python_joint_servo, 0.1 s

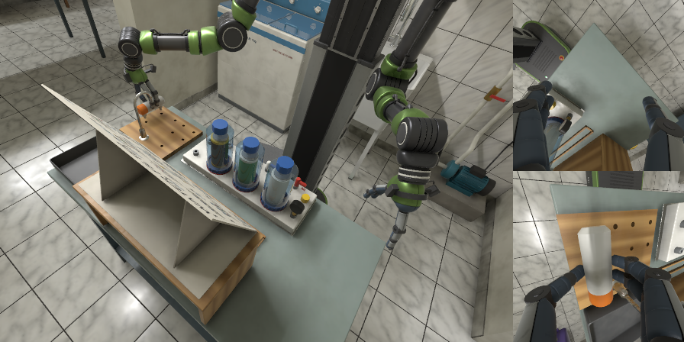R joints 45 17 69 -11 -76 -135, 423 -541 91, -1 41 -91, -1 91 41, 34, tips 0 -26 145, 12 25 146, -12 25 147. L joints 24 -13 122 -10 -71 -164, 400 382 209, 0 0 -100, 77 64 0, 126, tips 0 75 145, 12 -73 147, -12 -73 147. Torso joints 786. Base. Camera 907 275 750, -57 -32 -76, -60 79 12
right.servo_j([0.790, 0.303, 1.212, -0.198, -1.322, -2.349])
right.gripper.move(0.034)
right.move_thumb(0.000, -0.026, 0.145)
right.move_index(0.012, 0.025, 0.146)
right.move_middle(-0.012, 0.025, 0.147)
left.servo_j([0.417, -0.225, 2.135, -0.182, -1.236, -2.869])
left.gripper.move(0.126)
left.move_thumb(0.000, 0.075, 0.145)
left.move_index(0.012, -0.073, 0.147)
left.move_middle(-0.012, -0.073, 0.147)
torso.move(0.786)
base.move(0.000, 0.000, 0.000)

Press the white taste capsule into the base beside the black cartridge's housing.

right.servo_j([0.792, 0.254, 1.299, -0.189, -1.348, -2.356])
right.gripper.move(0.019)
right.move_thumb(0.000, -0.014, 0.142)
right.move_index(0.012, 0.016, 0.144)
right.move_middle(-0.012, 0.015, 0.144)
left.servo_j([0.418, -0.225, 2.135, -0.181, -1.236, -2.870])
left.move_thumb(0.000, 0.074, 0.145)
